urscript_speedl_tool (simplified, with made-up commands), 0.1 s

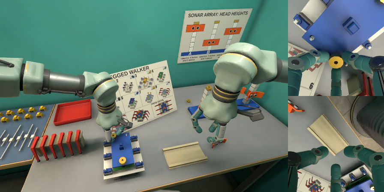R 206 378 290, 0 100 0, -84 0 -55, 30, tips 0 -23 146, 20 12 147, -20 11 147. L -127 486 358, 0 100 -1, -4 -1 -100, 25, tips 0 20 146, 18 -11 147, -18 -10 146. Base. Head -13 38. Camera 602, 0 62 79, 100 0 0

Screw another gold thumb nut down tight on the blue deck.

right: speedl(in_tool([0.000, 0.000, 0.000, 0.00, 0.00, 0.00]), a=5)
right: rq_move(202)
right: set_thumb([0.000, 0.000, 0.000])
right: set_index([0.000, 0.000, 0.000])
right: set_middle([0.000, 0.000, 0.000])
left: speedl(in_tool([-0.004, -0.002, 0.007, 0.07, 0.02, -2.18]), a=5)
left: rq_move(208)
left: set_thumb([0.000, 0.000, 0.000])
left: set_index([0.000, 0.000, 0.000])
left: set_middle([0.000, 0.000, 0.000])
set_base([0.000, 0.000, 0.00])
set_head([0.00, 0.00])
